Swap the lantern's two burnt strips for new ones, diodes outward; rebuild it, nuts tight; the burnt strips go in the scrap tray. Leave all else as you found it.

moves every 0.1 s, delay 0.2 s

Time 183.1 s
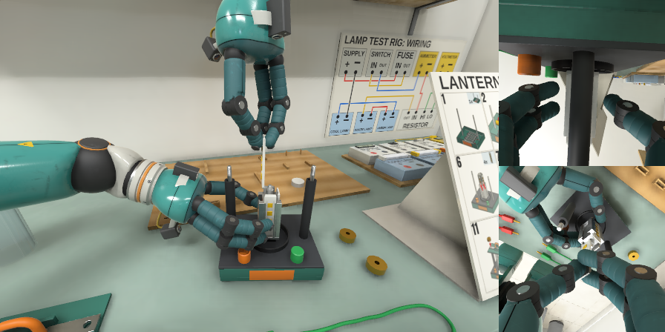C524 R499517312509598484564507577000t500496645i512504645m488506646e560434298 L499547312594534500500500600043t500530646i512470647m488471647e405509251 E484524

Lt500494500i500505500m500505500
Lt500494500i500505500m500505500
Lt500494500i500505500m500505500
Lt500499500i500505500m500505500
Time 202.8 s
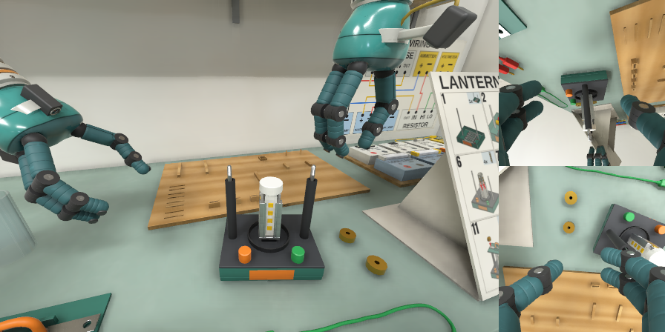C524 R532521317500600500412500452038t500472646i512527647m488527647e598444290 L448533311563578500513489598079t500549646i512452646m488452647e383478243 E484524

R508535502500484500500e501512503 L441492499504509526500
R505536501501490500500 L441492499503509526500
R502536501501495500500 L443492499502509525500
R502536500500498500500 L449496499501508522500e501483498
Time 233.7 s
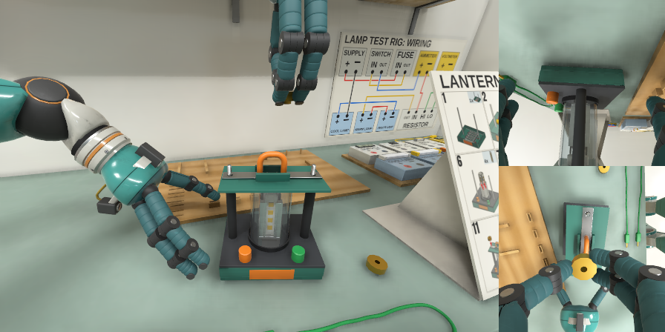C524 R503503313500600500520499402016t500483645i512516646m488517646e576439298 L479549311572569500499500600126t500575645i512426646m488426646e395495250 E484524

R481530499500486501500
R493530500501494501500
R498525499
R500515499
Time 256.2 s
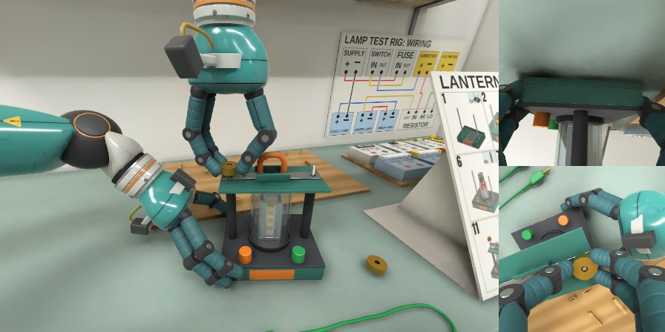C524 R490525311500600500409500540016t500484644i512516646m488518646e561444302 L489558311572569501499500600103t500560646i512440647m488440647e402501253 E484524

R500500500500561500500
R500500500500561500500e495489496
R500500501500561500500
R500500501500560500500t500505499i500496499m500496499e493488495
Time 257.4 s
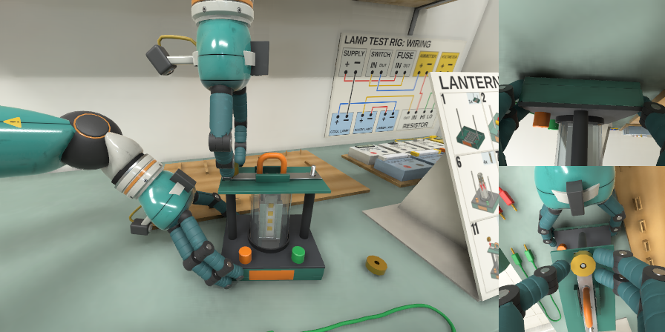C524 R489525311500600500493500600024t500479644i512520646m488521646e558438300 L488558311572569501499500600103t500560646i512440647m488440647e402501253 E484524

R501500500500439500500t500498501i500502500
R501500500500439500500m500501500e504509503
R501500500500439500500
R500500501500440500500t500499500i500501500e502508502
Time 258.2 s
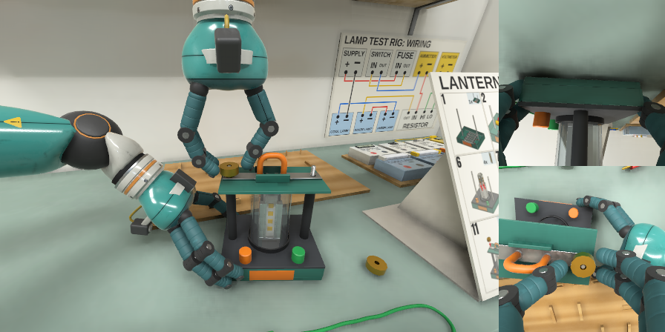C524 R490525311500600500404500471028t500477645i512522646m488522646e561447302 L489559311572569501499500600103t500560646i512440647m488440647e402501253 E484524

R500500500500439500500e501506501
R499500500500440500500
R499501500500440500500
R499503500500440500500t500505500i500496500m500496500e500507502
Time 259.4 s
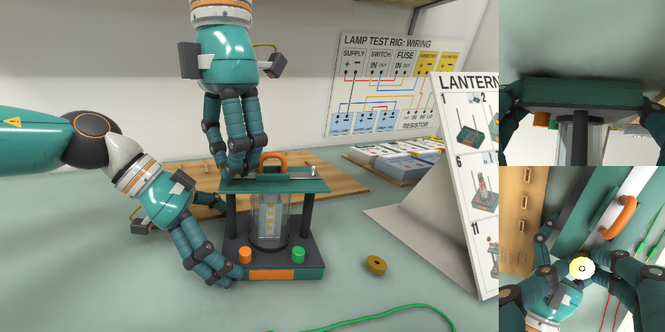C524 R489526311500600500558500418019t500480645i512517646m488516646e562454304 L488558311572569501499500600103t500560646i512440647m488440647e402501253 E484524

R501500500500554500500t500513495i500490496m500491497
R501500499500560500500e500492498
R501500499500561500500i500491497
R501500499500561500500
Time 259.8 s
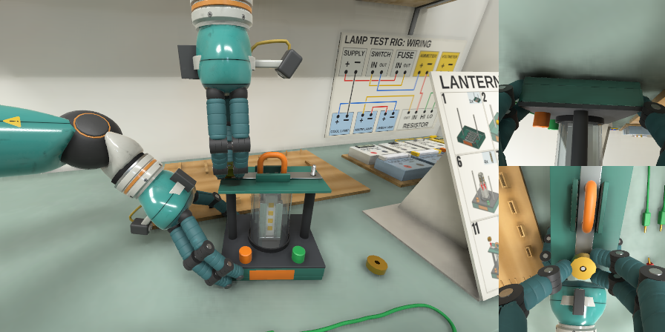C524 R489526311500600500504500400016t500482645i512516646m488515646e562453304 L489558311572569501499500600103t500560646i512440647m488440647e402501253 E484524

R501500499500560500500e499492498
R501500498500560500500
R501500498500560500500e498491498
R501500498500561500500
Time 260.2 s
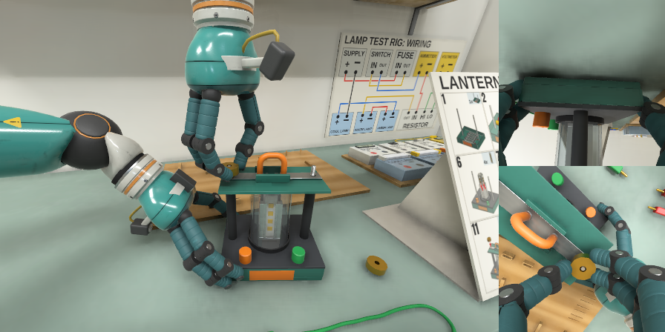C524 R489526311500600500424500435016t500482645i512516646m488515646e562450303 L488559311572569501499500600103t500560646i512440647m488440647e402501253 E484524

R501500498500561500500e498491498
R501500498499560500500
R500500499499560500500e497491497
R500500499500560500500
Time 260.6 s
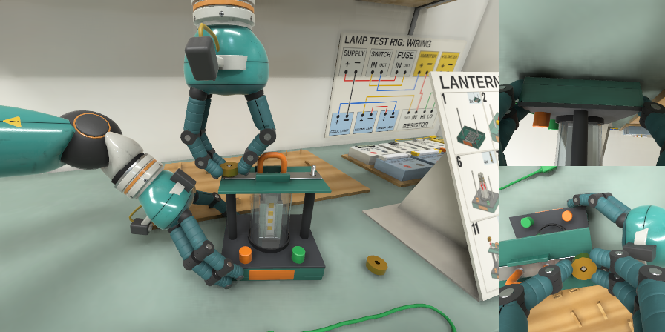C524 R490526311500600500402500520015t500483645i512516646m488515646e561446302 L489558311572569501499500600103t500560646i512440647m488440647e402501253 E484524

R500500499500560500500
R500500499500560500500e495489497
R500500499500561500500
R500500499500561500500
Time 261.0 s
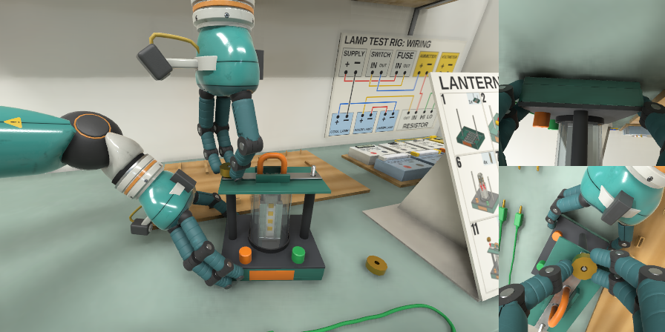C524 R489526311500600500454500589015t500483645i512516646m488516646e560443301 L489559311572569501499500600103t500560646i512440647m488440647e402501253 E484524

R500500499500561500500t500506498i500495498m500495498e493488495
R500500499500560500500t500499500i500499500m500499500
R500499500t500498500i500501500m500502500
R501497500499486500500t500497500i500502500m500503500
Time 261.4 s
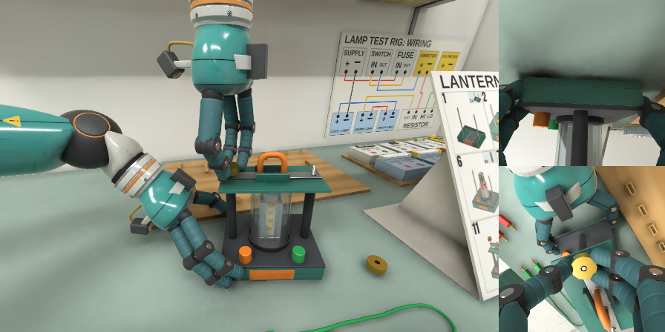C524 R489526311500600501541499591016t500483645i512517646m488516646e557438299 L489558311572569501499500600103t500560646i512440647m488440647e402501253 E484524

R501497500499452500500t500497500i500504500m500504500e505507503
R501498501500441500500
R500499500500439500500t500498500m500503500
R500501500500439500500t500498500e504511504
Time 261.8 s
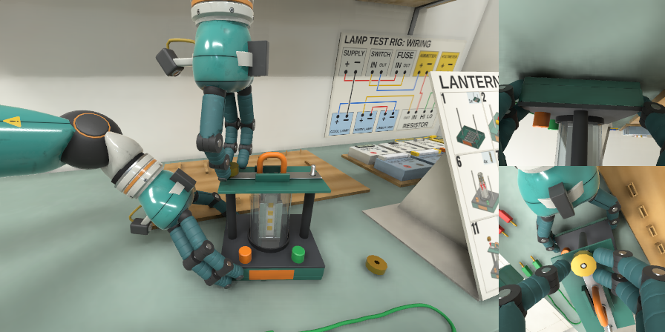C524 R489525311500600500516500599023t500479645i512520646m488519646e557438300 L488558311572569501499500600103t500560646i512440647m488440647e402501253 E484524

R500501501500440500500i500501500m500502500
R500500501500440500500
R501500500500440500500t500499500i500501500e504508502
R501500501500439500500
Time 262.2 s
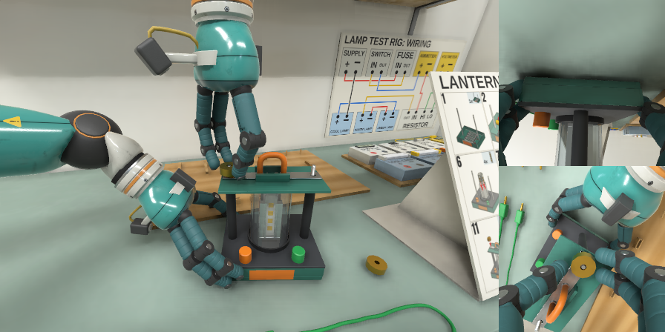C524 R489525311500600500432500574027t500477645i512522647m488522646e560442301 L488558311572569501499500600103t500560646i512440647m488440647e402501253 E484524

R500500501500440500500
R500501501500440500500e502508503
R500500501500440500500
R500500501500440500500e502506502
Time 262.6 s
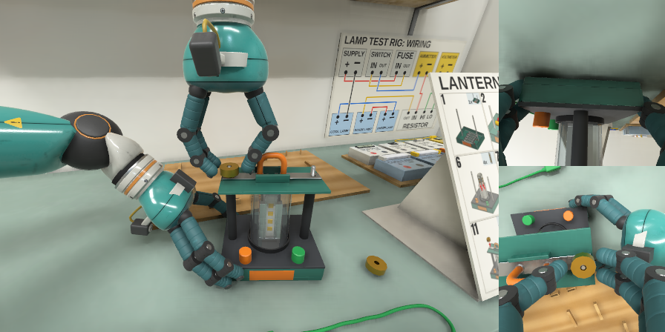C524 R489525311500600500400500493028t500477645i512522647m488522646e561447302 L488559311572569501499500600103t500560646i512440647m488440647e402501253 E484524

R500499501500439500500
R499500500500439500500
R499501500500440500500e500506501
R499501500500440500500
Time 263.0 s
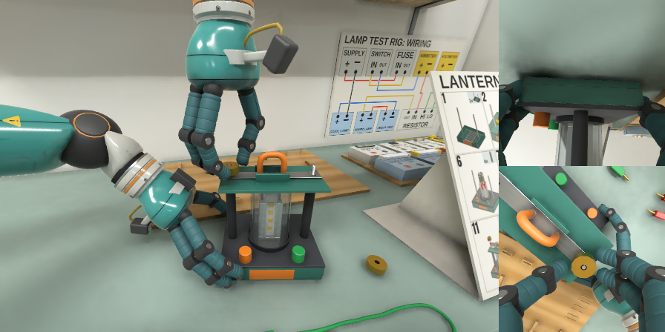C524 R490525311500600500444500417028t500477645i512522647m488522646e562449303 L488558311572569501499500600103t500560646i512440647m488440647e402501253 E484524

R499501501500440500500t500504500i500495500m500496500
R499503500500439500500e500507501
R500503500500452500500t500504500i500495500m500496500
R500501499500477500500t500504500i500495500m500496500
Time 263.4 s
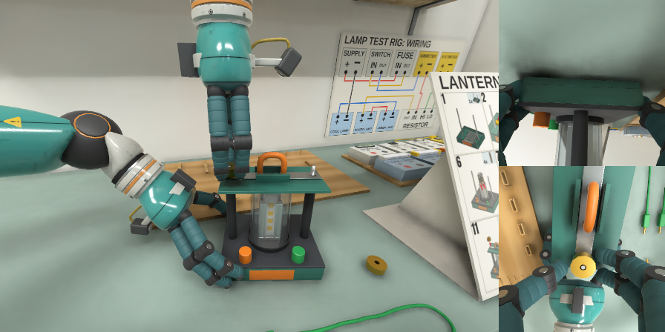C524 R489525312500600500529500404025t500478645i512520647m488521646e562453304 L488558311572569501499500600103t500560646i512440647m488440647e402501253 E484524

R500501499500494500500t500502500i500499500m500499500
Rt500504499i500497499m500497499
Rt500509497i500494498m500494498
R500500500500514500500t500512495i500491497m500492497
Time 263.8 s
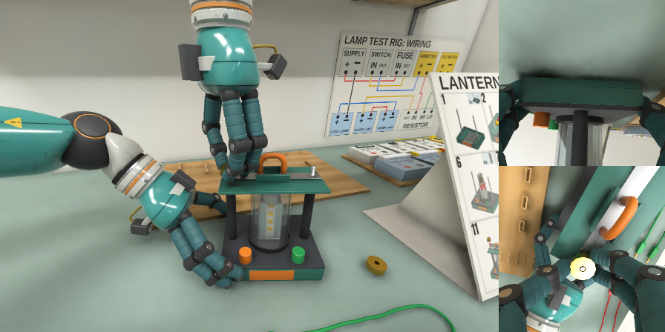C524 R489526311500600500558500419019t500481646i512516647m488518647e562454304 L488559311572569501499500600103t500560646i512440647m488440647e402501253 E484524

R500500500500538500500i500492497m500492497
R501500500500554500500t500512495i500492497m500491497e499493499
R501500499500560500500
R500500499500560500500i500492497
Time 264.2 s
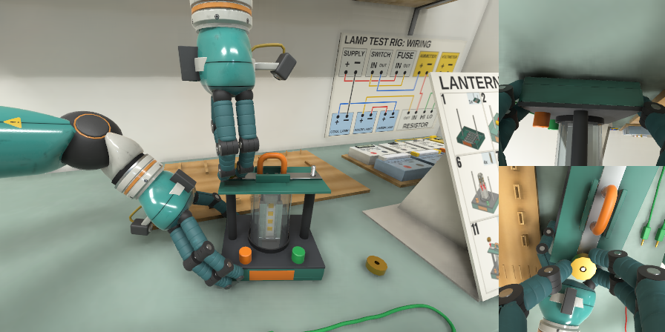C524 R489526311500600500525500403016t500483645i512515646m488516646e562454304 L488559311572569501499500600103t500560646i512440647m488440647e402501253 E484524

R500500499500561500500e499492498
R500500499500560500500
R500500498500560500500
R500500498500560500500e498491498
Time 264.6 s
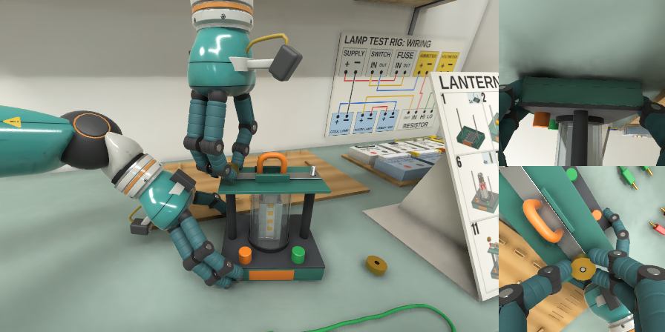C524 R489526311500600500440500420015t500483645i512514646m488516646e562451303 L488558311572569501499500600103t500560646i512440647m488440647e402501253 E484524

R500500498500560500500
R499500498500560500500
R499500499500561500500e497491498
R499500499500560500500
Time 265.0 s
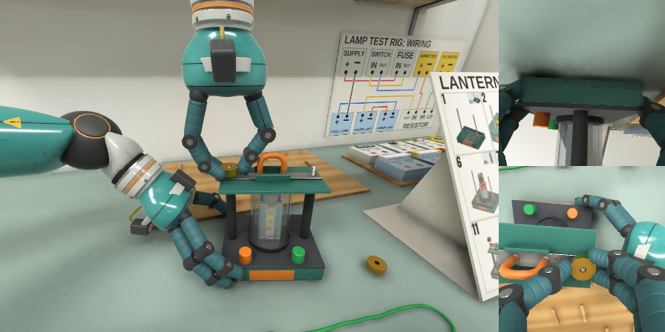C524 R489526311500600500400500497015t500483645i512514646m488516646e561448303 L488558311572569501499500600103t500560646i512440647m488440647e402501253 E484524

R499500499500560500500e496490497
R498500499500560501500
R498500499500560501500e495490497
R498500500500560500500
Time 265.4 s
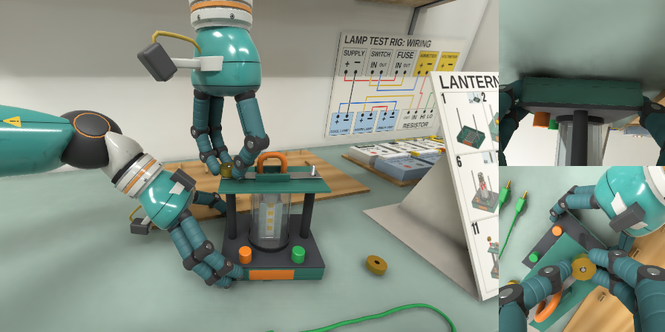C524 R489526311500600500435500576015t500483645i512514646m488516646e559444302 L488558311572569501499500600103t500560646i512440647m488440647e402501253 E484524

R498500500500561500500
R498500500500560500500t500506498i500496499m500496499e494489495
R498500500500560500500t500499500i500499500m500499500
R499499500500536500500t500498500i500501500m500501500
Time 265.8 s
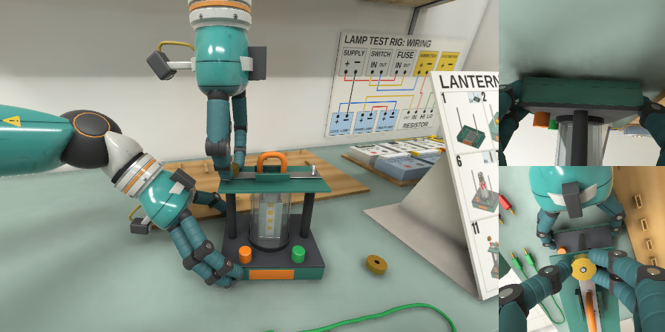C524 R489526311500600500520500598015t500483644i512514646m488516646e558440301 L488558311572569501499500600103t500560646i512440647m488440647e402501253 E484524

R501498499500493500500t500497500i500503500m500502500
R502497499500463500500t500496500i500504500m500502499e505503502
R501497499500452500500t500498500
R500499500500451500500i500502499
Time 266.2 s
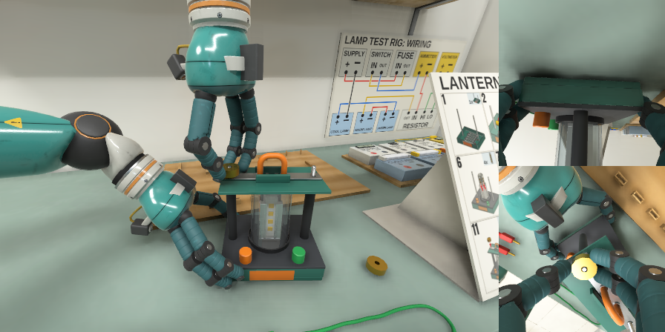C524 R489526311500600500543500590020t500481645i512517646m488519646e556438299 L489559311572569501499500600103t500560646i512440647m488440647e402501253 E484524

R501501501500451500500e505509503
R501502501500452500500t500503501i500501501m500497501
R501502500500452500500i500502501
R500502500500463500500t500503501
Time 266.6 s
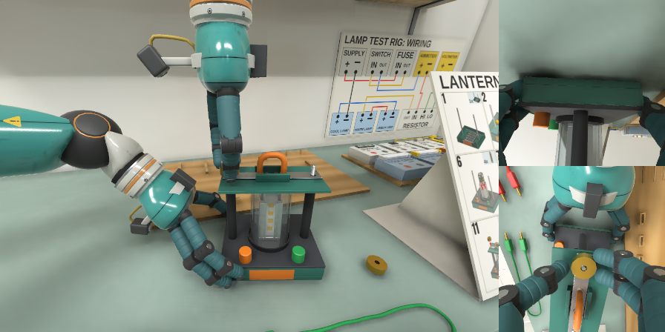C524 R489525311500600500464500593023t500479645i512520646m488520646e559442301 L488558311572569501499500600103t500560646i512440647m488440647e402501253 E484524

R500501501500481500500i500499500e500501500
Rt500505498i500496499m500497499
R500500500t500510496i500492498m500494498
R500501500t500513495i500490497m500491497
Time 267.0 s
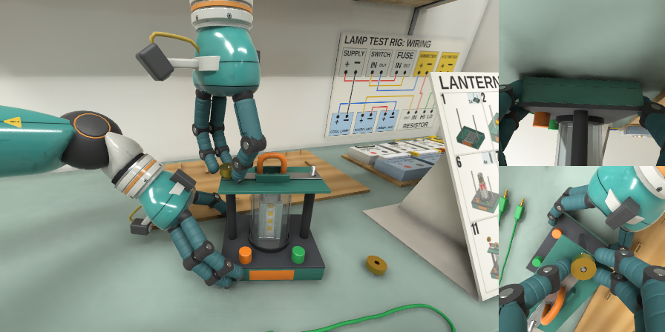C524 R489526311500600500434500575021t500481646i512520647m488518647e560444302 L488559311572569501499500600103t500560646i512440647m488440647e402501253 E484524

R500500500500511500500
R499500500500530500500t500512495m500490496
R499500501500544500500t500510496i500494498m500491497
R500500501500548500500t500508497i500496499m500493498e496491497
